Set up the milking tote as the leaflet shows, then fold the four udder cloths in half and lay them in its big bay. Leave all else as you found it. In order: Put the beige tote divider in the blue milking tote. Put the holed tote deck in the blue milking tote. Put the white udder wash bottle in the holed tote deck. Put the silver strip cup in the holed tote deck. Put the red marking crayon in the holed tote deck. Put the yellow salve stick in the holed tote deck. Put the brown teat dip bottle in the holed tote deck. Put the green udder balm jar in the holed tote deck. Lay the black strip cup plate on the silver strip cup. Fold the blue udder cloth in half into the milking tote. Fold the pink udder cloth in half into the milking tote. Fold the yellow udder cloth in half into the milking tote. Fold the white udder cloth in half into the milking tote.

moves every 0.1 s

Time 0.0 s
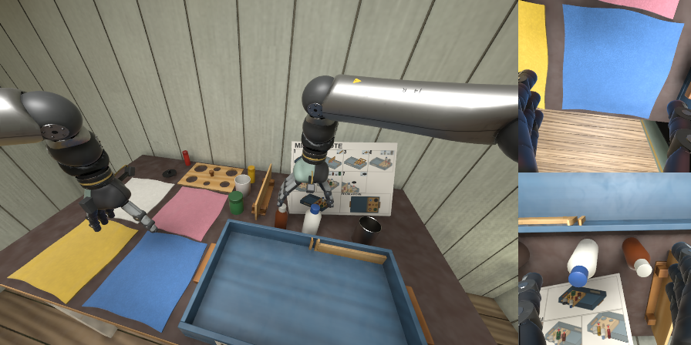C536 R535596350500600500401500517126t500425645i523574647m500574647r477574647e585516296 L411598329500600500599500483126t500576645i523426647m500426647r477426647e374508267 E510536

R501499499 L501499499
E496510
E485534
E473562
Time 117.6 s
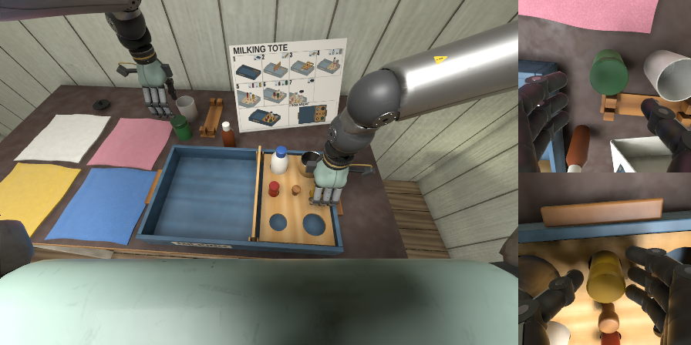C558 R544617310503600500494500400046t500468645i523530647m500532647r477529646e604506300 L425599382501600500506500600075t500547645i523455647m500454647r477455647e408510309 E500558

Rr500502500
hold
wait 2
R500491498 L500501499
R500481498 L499504499
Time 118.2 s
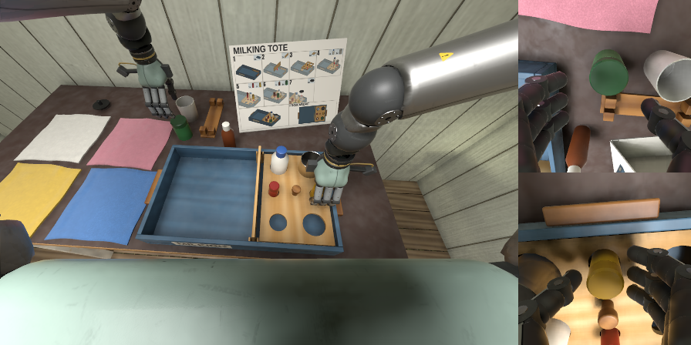C558 R544614309503600500494500400046t500467645i523531647m500531647r477530646e605505299 L425600382501600500506500600075t500547645i523455647m500454647r477455647e408510309 E500558

R500468499 L499508500
R498457499e504477479 L500511501500500501500
R496452501e501475478 L501512502
R491456505t500499499i500501500m500501499r500502500e496479484 L500513501
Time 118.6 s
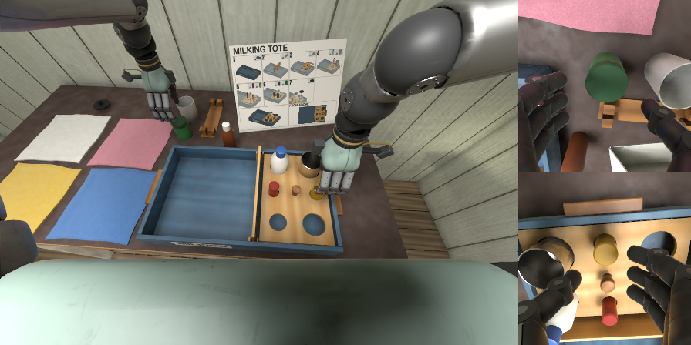C558 R543597310503600500494500400046t500467645i523531647m500531647r477530646e607496291 L425605383500600500506500600075t500547645i523455647m500454647r477455647e409513311 E500558

R480470515500500502500e486487499 L499513501
R469484524500500503500t500499500e477493512 L499512501e501513506
R464494528500500503500t500498500i500502500m500502500r500502500 L500510501
R464498528500500504500i500502500m500502500 L500508500
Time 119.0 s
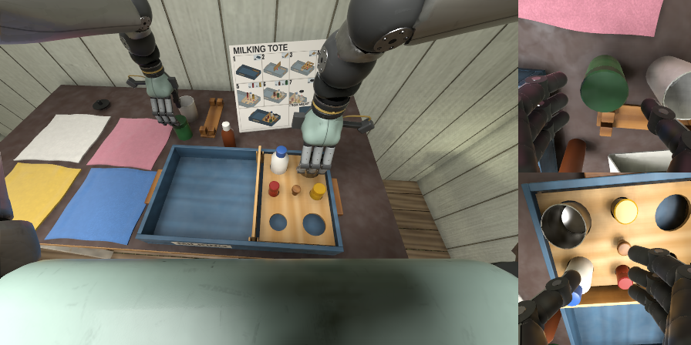C558 R530590321499600500494500400049t500466645i523532647m500532646r477532646e598492293 L425610384500600500506500600075t500547645i523455647m500454647r477455647e409517313 E500558

R464499528500500504500t500498500i500503500m500503500r500503500 L500505499
R464499528501500504500i500502500r500502500 L500504498
R462499527501500504500t500497500i500503500m500503500r500503500 L500504499
R461499528501500504500t500498500i500502500m500502500r500502500e467504516 L501505499t500499500
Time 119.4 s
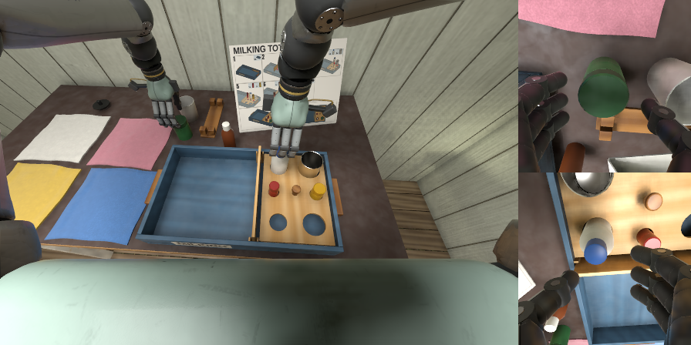C558 R513590333494600500494499400054t500464645i523535647m500535646r477535646e586494302 L425612384500600500506500600075t500547645i523455647m500454647r477455647e408518313 E500558

R461499529501499504500t500497500i500503500m500503500r500503500e466504515 L501505499m500501500
R462498528501500504500i500502500m500502500r500502500e467506514 L501505498
R463497526501500504500t500497500i500503500m500503500r500503500e468508512 L501505498
R463496527501500505500i500501500m500501500r500501500e467508510 L501505498
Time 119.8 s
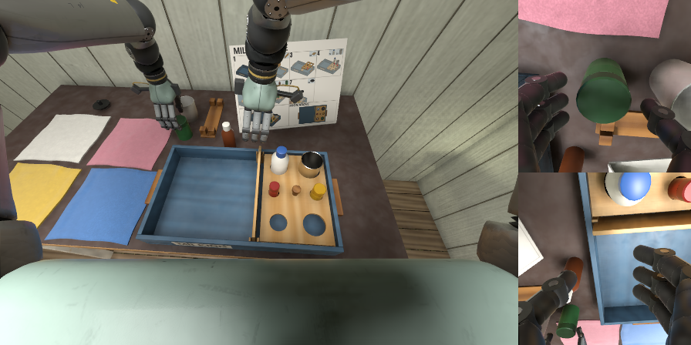C558 R496589346488599500495499400058t500462645i523537647m500537646r477537646e571496307 L425615384500600500506500600074t500547645i523455647m500455647r477455647e408520313 E500558

R465498528501500505500t500497500i500503500m500503500r500503500 L501504499e501510504
R467501529501500504500 L501505499i500501500r500501500e500511504
R471506526501500503500 L500506498t500497500m500502500e501509503
R475510523 L501506498t500499500m500501500
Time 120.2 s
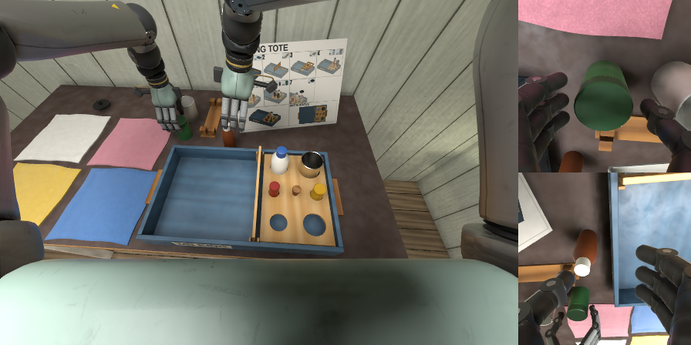C558 R482591358483599500495500400062t500460645i523539646m500540646r477539646e556500311 L425618384500600500506500600072t500546645i523455647m500456647r477455647e407522314 E500558

R482513521 L501505498
R486513520 L501504499t500501500m500499500
R490512515 L501503499
R494509509 L501502499
